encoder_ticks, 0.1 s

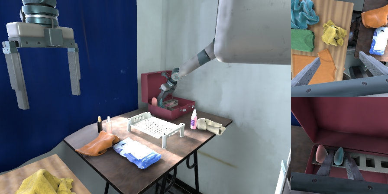R joints 35 69 -70 72 56 -23 38, 598 -694 80, 55 -15 -82, -26 -97 0, 36. L joints 77 46 -80 126 -97 96 -101, 483 199 343, 0 0 -100, 0 -100 0, 128. Torso joints 903. Base. Camera 70 455 461, 47 -84 -27, -87 -49 1
2447,2835,1252,2863,2686,1791,2480,36,2921,2568,1143,3485,945,3142,903,128,903,0,0,2048

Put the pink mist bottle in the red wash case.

2448,2835,1251,2862,2690,1791,2477,36,2921,2568,1143,3485,945,3142,903,128,903,0,0,2048
